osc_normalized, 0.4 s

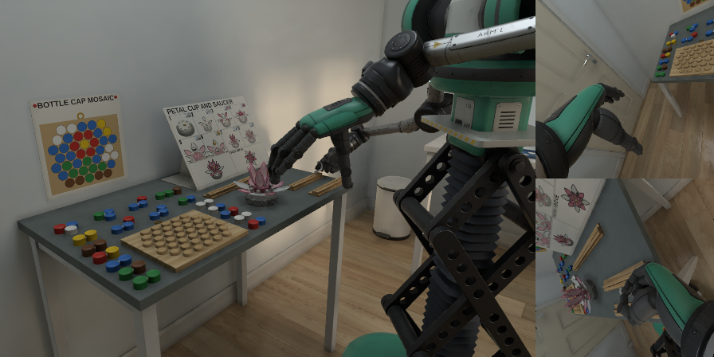R 262 -483 63, 57 82 -5, 44 -36 -82, 0, tips 18 37 106, 19 54 108, 7 44 68, -10 41 60, -22 41 55. L 415 292 277, 14 1 -99, -99 -4 -14, 96, tips 15 12 123, 21 -106 124, 4 -106 125, -13 -107 122, -28 -104 102. Base. Camera 509 880 476, -4 -95 -32, -100 4 1

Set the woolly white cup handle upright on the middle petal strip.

[-0.014, 0.017, -0.021, -0.061, -0.068, -0.008, 1.00, 0.000, 0.000, 0.000, 0.000, 0.000, 0.000, 0.000, 0.000, 0.000, 0.000, 0.000, 0.000, 0.000, 0.000, 0.000, 0.000, 0.000, 0.000, 0.000, 0.000, 0.000, -1.00, 0.000, 0.000, 0.000, 0.000, 0.000, 0.000, 0.000, 0.000, 0.000, 0.000, 0.000, 0.000, 0.000, 0.000, 0.000, 0.000, 0.000, 0.000]
